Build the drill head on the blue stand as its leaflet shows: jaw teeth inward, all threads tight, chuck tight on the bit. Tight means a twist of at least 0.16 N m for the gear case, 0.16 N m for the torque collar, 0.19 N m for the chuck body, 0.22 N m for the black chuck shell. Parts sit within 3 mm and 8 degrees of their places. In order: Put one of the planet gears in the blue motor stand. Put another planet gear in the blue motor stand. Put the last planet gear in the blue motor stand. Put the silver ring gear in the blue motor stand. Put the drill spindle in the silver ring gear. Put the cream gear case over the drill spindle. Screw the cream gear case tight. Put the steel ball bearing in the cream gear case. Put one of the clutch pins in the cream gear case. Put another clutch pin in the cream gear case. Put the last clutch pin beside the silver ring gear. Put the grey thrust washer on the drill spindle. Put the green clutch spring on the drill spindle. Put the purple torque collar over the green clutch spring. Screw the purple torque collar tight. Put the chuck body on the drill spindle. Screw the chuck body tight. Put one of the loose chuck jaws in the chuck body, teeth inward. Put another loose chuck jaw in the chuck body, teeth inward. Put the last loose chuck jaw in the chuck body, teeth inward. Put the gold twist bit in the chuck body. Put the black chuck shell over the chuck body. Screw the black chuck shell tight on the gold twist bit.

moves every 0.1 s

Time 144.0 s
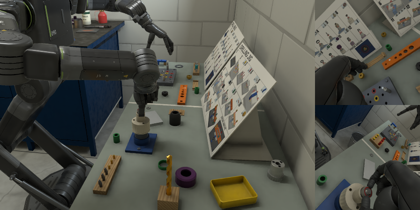C527 R485605441500600502495498600008t518531606i518562608m506545562r490543556l478542551e419542390 L499592571500600500401500513096t515512623i521394624m504394625r487393622l472396602e436542643

hold
hold
Rt500502499i501496498
Rt500501500i500499500
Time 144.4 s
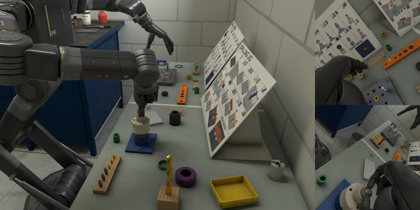C527 R485605441500600502495498600008t518531606i518562608m506545562r490543556l478542551e419542390 L499592571500600500401500513096t515512623i521394624m504394625r487393622l472396602e436542643

Rt500499500i500501500
Rt500498500i500502500
Rt500497501i500502500
Rt500497501i500503500
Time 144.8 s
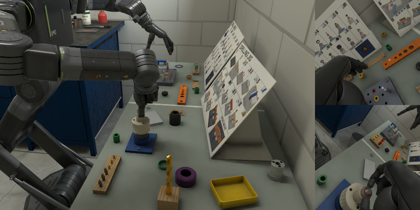C527 R485605441500600502495498600011t518529607i518564608m506545562r490543556l478542551e419542390 L499592571500600500401500513096t515512623i521394624m504394625r487393622l472396602e436542643

Rt499496501i499504500
Rt499496500
R500500500t499496500
Rt500497499m500500501r500500501
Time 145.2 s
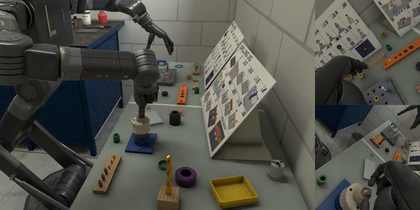C527 R485605441500600502495498600017t517524607i517568608m506545562r490543556l478542551e419542390 L499592571500600500401500513096t515512623i521394624m504394625r487393622l472396602e436542643

R499497500499500500500t500501500m500499505r500499502l500500503
R498493500498500500500m500498507r500498506l501498505
R497491500498500499500m500498508r500499504l501497506
Rm500500506r500497504l500499503
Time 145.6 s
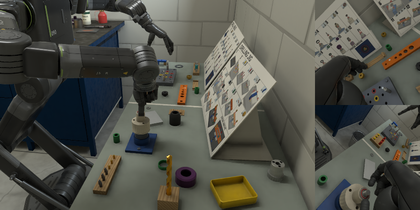C527 R484603441500600500495500600014t517525607i517568608m506542571r490541561l479540556e419541390 L499592571500600500401500513096t515512623i521394624m504394625r487393622l472396602e436542643

Rm500501504r500498503l500500502
Rr500499503l500500502
Rm500500502r500500502
Rt500502500i500498500r500501503l501499502
Rt501505500i501495500
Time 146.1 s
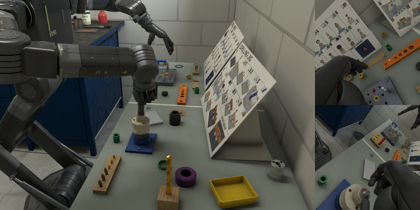C527 R484603441500600500495500600014t517526607i517568608m506543574r490540565l478540559e419541390 L499592571500600500401500513096t515512623i521394624m504394625r487393622l472396602e436542643

hold
Ri501495500
hold
Rt500501500
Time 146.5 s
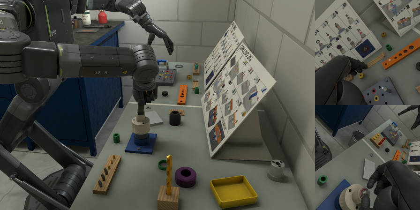C527 R484603441500600500495500600006t518531607i518562608m506543574r490540566l479539560e419541390 L499592571500600500401500513096t515512623i521394624m504394625r487393622l472396602e436542643

Rt500498499
Rt500501498i500497498m500500499r500500499l500500499
Rt500501500i499500500m500501500r499500500l500500501
R500500499500500501500t500502499i500498499m500500499r500500499l500500499
R500501499t500501501i500501501m500500501r500500501l500500501
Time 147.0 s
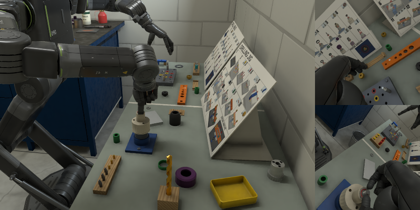C527 R485603441500600500495500600004t518532606i518560607m506543574r490540566l479539559e419541390 L499592571500600500401500513096t515512623i521394624m504394625r487393622l472396602e436542643

R499502499
R499502500
hold
R499501500
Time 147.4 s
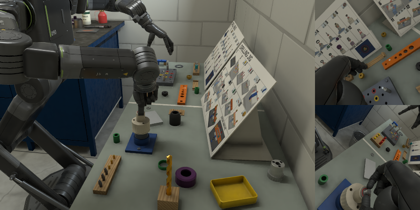C527 R484604441499600500495500600004t518532607i518561608m506543575r490540567l479539560e419542390 L499592571500600500401500513096t515512623i521394624m504394625r487393622l472396602e436542643

R499501500
R499501500
R499501500l500500499
hold
R499501500
Ri499501500
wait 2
R498487499500498500500
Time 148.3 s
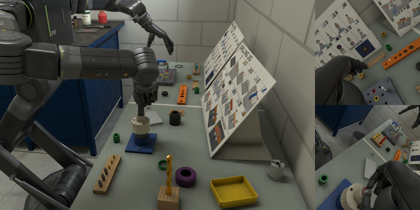C527 R484605441500600500495500600004t518533606i518561607m506543575r490540567l478539559e419542390 L499592571500600500401500513096t515512623i521394624m504394625r487393622l472396602e436542643

R495477495501494499500
R484483483502486496500i500500501
R472503470503477494500
R464524462505469493500e479506491
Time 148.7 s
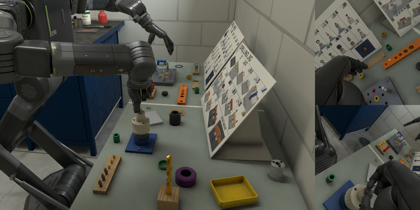C527 R479600436504600502479499598005t518533607i518562608m506543575r490540567l478539559e415541388 L499592571500600500401500513096t515512623i521394624m504394625r487393622l472396602e436542643

R465535461506465493500e484507494
R468542464507465494500
R473543469507469495500
R481538478505476497500
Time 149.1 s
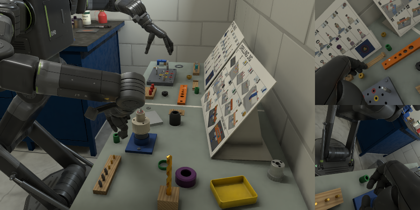C527 R467615422509599514439494579005t518532607i518562608m506543575r490540567l478539559e410545386 L499592571500600500401500513096t515512623i521394624m504394625r487393622l472396602e436542643

R488531487503483498500
R495518495
hold
R500500500500500500500
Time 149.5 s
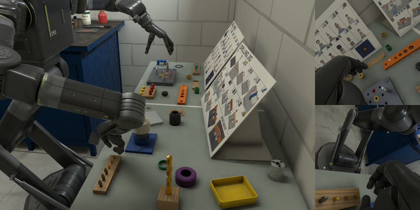C527 R464624419508598519427493569005t518532607i518562608m506543575r490540567l478539559e412549387 L499592571500600500401500513096t515512623i521394624m504394625r487393622l472396602e436542643

hold
hold
R500508501
R500517501
R500522501
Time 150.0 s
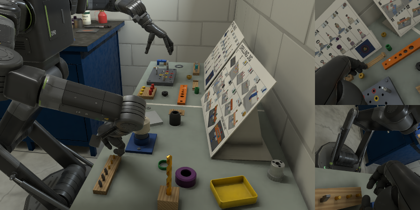C527 R464627419508598519427493568005t518532607i518562608m506543575r490540567l478539559e412550388 L499592571500600500401500513096t515512623i521394624m504394625r487393622l472396602e436542643

R500518500
R499510500
hold
hold
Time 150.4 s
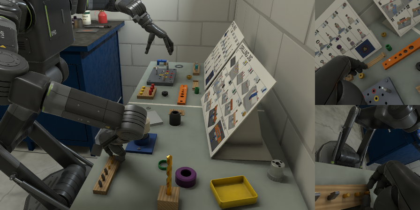C527 R464632419508598519427493568005t518532607i518562608m506543575r490540567l478539559e414552389 L499592571500600500401500513096t515512623i521394624m504394625r487393622l472396602e436542643

hold
Rt500505500i501494500
hold
Ri501494500
Ri500494499
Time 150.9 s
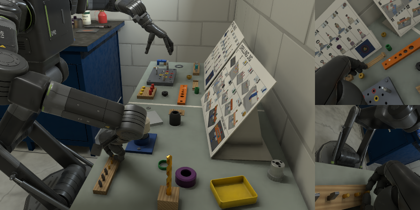C527 R464632419508598519428493569000t518537607i519556609m506543575r490540567l478539559e413552389 L499592571500600500401500513096t515512623i521394624m504394625r487393622l472396602e436542643

Rt500496499i500499499
Rt500499498i500498498m500500498r500500498
Rt501502498i501497498m500500497r500500497l501500497
Ri501496498m500500497
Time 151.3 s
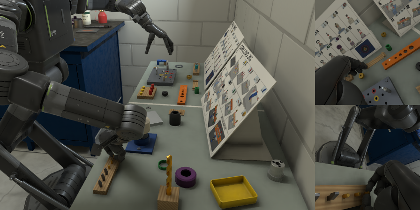C527 R464632419508598519428493569000t518535605i519554607m506543573r490540565l478539559e413552389 L499592571500600500401500513096t515512623i521394624m504394625r487393622l472396602e436542643

Rt500503499m500500497r500500497
Rt500503499i500497499m500500497r500500497l501501498
Ri500497499m500500497r500500497l501501498
Rm500500497r500500497l500500498
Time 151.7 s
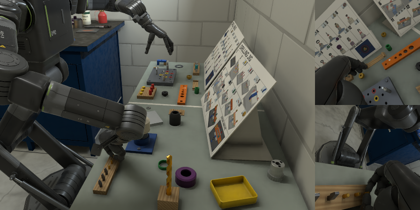C527 R464632419508598519428493569000t518536606i519553607m507543569r490540561l479540555e413552389 L499592571500600500401500513096t515512623i521394624m504394625r487393622l472396602e436542643

Rt500504499m500500497r500500497l500500498
R500497500
R500486500m500501498r500501498l500501498
R500472500e495486495
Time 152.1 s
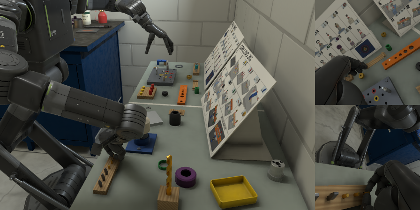C527 R464630419508598519428493569000t517536606i519553608m507544566r490540559l479540553e413552389 L499592571500600500401500513096t515512623i521394624m504394625r487393622l472396602e436542643

R500455500500499500500e493481493
R500445502500498501500i501496498m500500499r499502499l500501500e493478493
R507440510501497501500e501481497
R515441519502496502500e512483503
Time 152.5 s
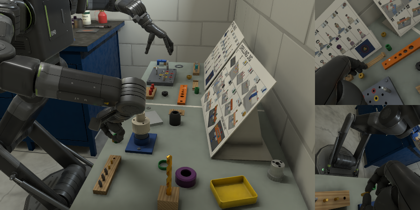C527 R465612420507598519426493567000t517536606i519553608m507544565r490542557l478541552e411544386 L499592571500600500401500513096t515512623i521394624m504394625r487393622l472396602e436542643

R526449532502495502500
R534461542502494502500
R539474550502494502500
R540485550502495502500
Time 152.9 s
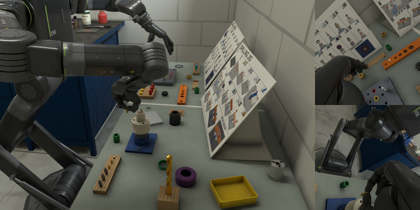C527 R477595434504597522422489561000t517536606i519553608m507544565r490542557l478542552e425541393 L499592571500600500401500513096t515512623i521394624m504394625r487393622l472396602e436542643

R534504543501496502500
R525521533501497501500e533510530
R513530518501498500500e519511520
R504527506
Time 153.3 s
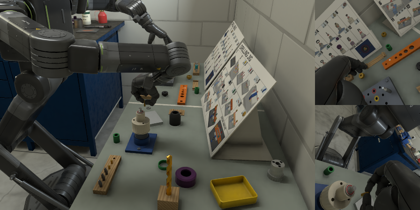C527 R488601448500597524419486557000t517536606i519553608m507544565r490542557l478542552e438545404 L500592571500600500401500513096t515512623i521394624m504394625r487393622l472396602e436542643

R499517500
R498507499500500500500
hold
hold
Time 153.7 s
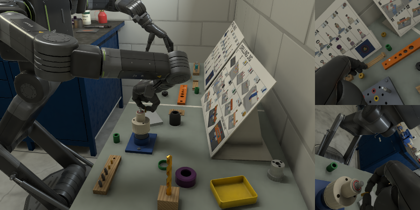C527 R488605448500597524419486557000t517536606i519553608m507544565r490542557l478542552e439547405 L499592571500600500401500513096t515512623i521394624m504394625r487393622l472396602e435542643

hold
R498506498497499500500
R497511496495499500500
R497510497
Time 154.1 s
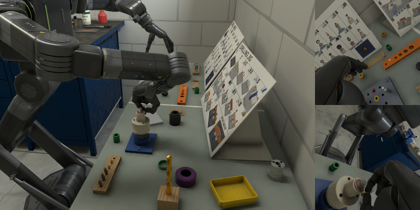C527 R487608447500598521419488557000t517536606i519553608m507544565r490542557l478542552e439547406 L499592571500600500401500513096t515512623i521394624m504394625r487393622l472396602e436542643

R498504498498500500500
hold
hold
R499498500
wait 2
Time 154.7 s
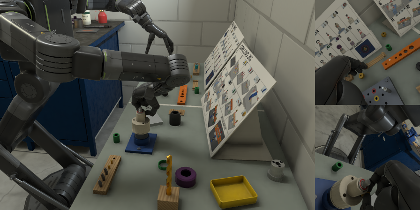C527 R487609447499598519419488557000t517536606i519553608m507544565r490542557l478542552e439547406 L499592571500600500401500513096t515512623i521394624m504394625r487393622l472396602e436542643

R499498500
hold
hold
Rt501504498
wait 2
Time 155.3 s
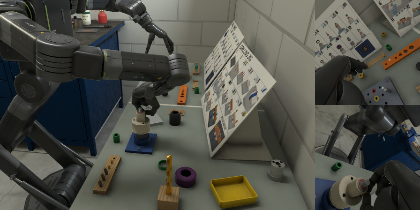C527 R487609447499598519419488557000t518536606i519553608m507544565r490542557l478542552e439547406 L499592571500600500401500513096t515512623i521394624m504394625r487393622l472396602e436542643

hold
R499501500500501500500
hold
R498502499
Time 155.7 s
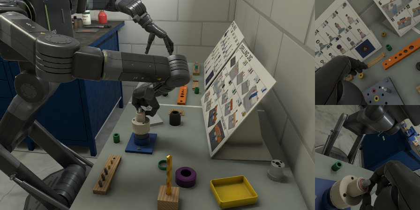C527 R487609447499598519419488558000t518536606i519553608m507544565r490542557l478542552e439548406 L499592571500600500401500513096t515512623i521394624m504394625r487393622l472396602e436542643

hold
hold
R499500500
hold
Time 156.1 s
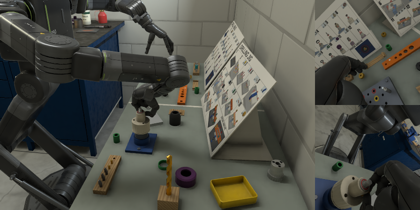C527 R487610447499598519419488558000t518536606i519553608m507544565r490542557l478542552e439548406 L499592571500600500401500513096t515512623i521394624m504394625r487393622l472396602e436542643

R499501500
R499501500
R499502500
R499499500
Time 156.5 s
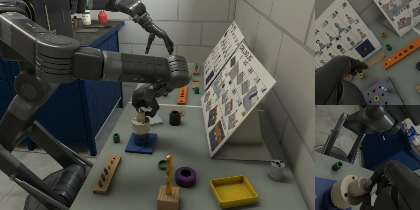C527 R487610447500598519419488558000t518536606i519553607m507544565r490542557l478542552e439548406 L499592571500600500401500513096t515512623i521394624m504394625r487393622l472396602e436542643

hold
hold
hold
hold
hold
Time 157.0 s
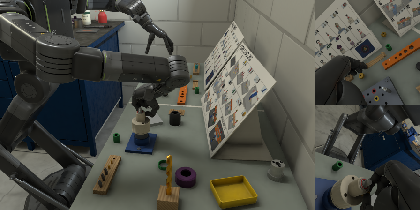C527 R487610447499598519419488558000t518536606i519553608m507544565r490542557l478542552e439548406 L499592571500600500401500513096t515512623i521394624m504394625r487393622l472396602e436542643

R500491501
R500485502500500499500
R500485502
hold
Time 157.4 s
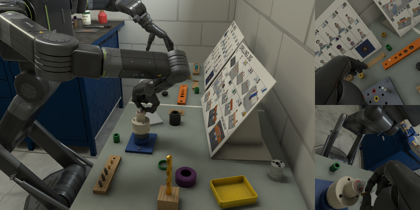C527 R487606448500598519419489558000t518536606i519553608m507544565r490542557l478542552e439547405 L499592571500600500401500513096t515512623i521394624m504394625r487393622l472396602e436542643

hold
hold
hold
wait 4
R499506499498500500500
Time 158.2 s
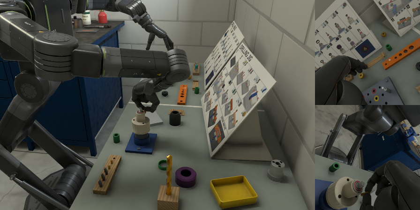C527 R487606448500598519419489558000t518536606i519553608m507544565r490542557l478542552e439546405 L499592571500600500401500513096t515512623i521394624m504394625r487393622l472396602e436542643

R498511498
R498510499498500499500
R498504499499500499500
hold
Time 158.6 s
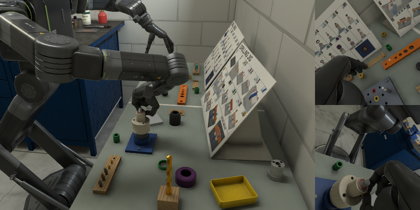C527 R487609447501599517419491558000t518536606i519553608m507544565r490542557l478542552e439548406 L500592571500600500401500513096t515512623i521394624m504394625r487393622l472396602e436542643

hold
Rt502504498
hold
hold
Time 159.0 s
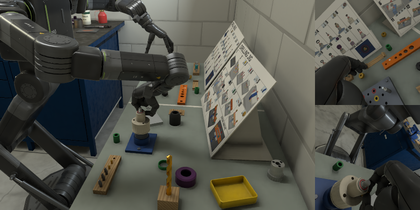C527 R487609447501599516419491558000t519536606i519553608m507544565r490542557l478542552e439548406 L499592571500600500401500513096t515512623i521394624m504394625r487393622l472396602e436542643

R499500500
hold
R499501500
hold
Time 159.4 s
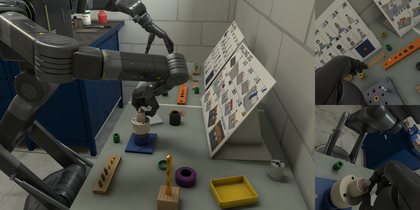C527 R487610447501599516419491558000t519536606i519553608m507544565r490542557l478542552e439548406 L499592571500600500401500513096t515512623i521394624m504394625r487393622l472396602e436542643

R499501500
hold
hold
R499500499
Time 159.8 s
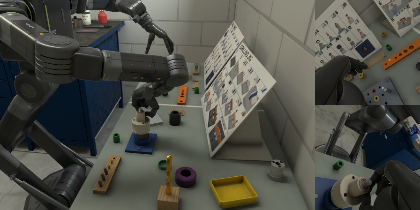C527 R487610447501599517419491558000t519536606i519553608m507544565r490542557l478542552e439548406 L499592571500600500401500513096t515512623i521394624m504394625r487393622l472396602e436542643

R499501499
R499502500
R499502500
hold
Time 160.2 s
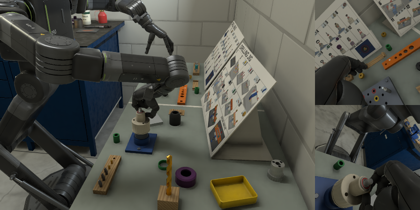C527 R487611447501599517419491558000t519536606i519553608m507544565r490542557l478542552e439549406 L499592571500600500401500513096t515512623i521394624m504394625r487393622l472396602e436542643

hold
hold
Rt500503499i500497499
Rt500501500i500499500
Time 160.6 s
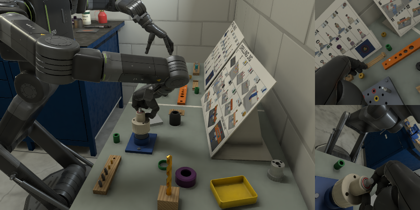C527 R487611447501599517419491558000t519536606i519553608m507544565r490542557l478542552e439549406 L499592571500600500401500513096t515512623i521394624m504394625r487393622l472396602e436542643

Rt500499500i500501500
Rt500499500
Rt500498500i500502499
Rt500497501i500502500
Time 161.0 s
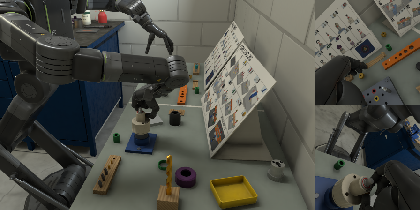C527 R487611447501599517419491558000t519534606i519555608m507544565r490542557l478542552e439549406 L499592571500600500401500513096t515512623i521394624m504394625r487393622l472396602e436542643

Rt501495501i500504500
Rt500498500i499506500m500500503r500500502l500500502
Rt499501499m500499506r500499504l500500503
Rm500500506l501498505
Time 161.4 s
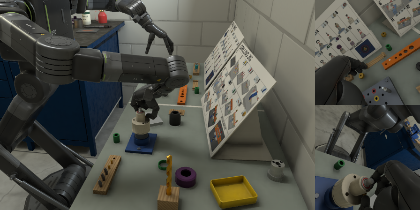C527 R487611447501599516419491558005t518532606i518561608m507543569r490542560l478541555e439549406 L499592571500600500401500513096t515512623i521394624m504394625r487393622l472396602e436542643

R499496500m500500506l500499503
R499483500r500500502
R497469498r500500502l500500502
R491462489e488480485
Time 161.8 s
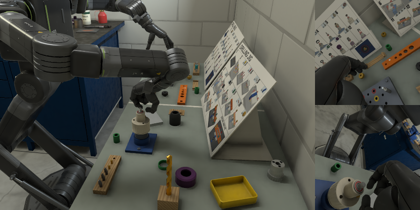C527 R487604447501599517419491558004t518533606i518561608m507544573r490541563l478540558e438547405 L500592571500600500401500513096t515512623i521394624m504394625r487393622l472396602e436542643

R482467476501502500500m500500501r500500502
R474489463501504499500r500500502
R468512454501505498500l501499501
R465529450501505498500
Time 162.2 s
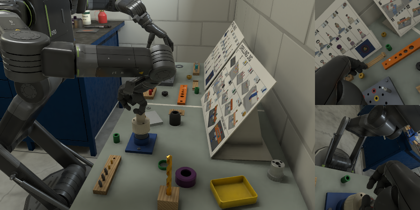C527 R477602433504598517422492562004t518533606i518561608m507544574r490541565l478539559e427543395 L499592571500600500401500513096t515512623i521394624m504394625r487393622l472396602e435542643

R466534452501506498500r500499501e461507477
R468538455501506499500e464505482
R471539460501505498500
R479536470
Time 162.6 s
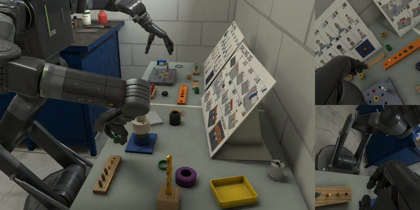C527 R465617416507598519426493567004t518533606i518561608m507544574r490540566l479539560e413546387 L499592571500600500401500513096t515512623i521394624m504394625r487393622l472396602e435542643

R486531481500502499500
R494518492
hold
hold
R500499501
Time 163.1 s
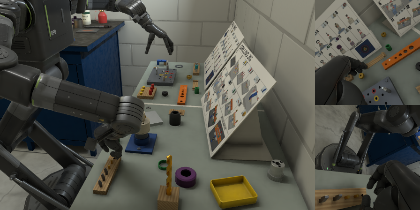C527 R463623413508598519427493568004t518533606i518561608m507544574r490540566l479539560e410548387 L499592571500600500401500513096t515512623i521394624m504394625r487393622l472396602e436542643

hold
hold
hold
R500499501
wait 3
R500509500
R500518500
